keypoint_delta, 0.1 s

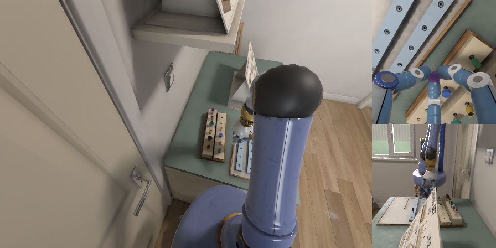R 249 662 392, 0 100 -1, -99 0 17, 10, tips 0 -13 146, 11 7 146, -11 7 146. Base. Camera 782, 0 80 60, 100 0 0

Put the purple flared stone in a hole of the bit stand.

R488498552490501502510500499t500503498i495497497m505498498 B500500500
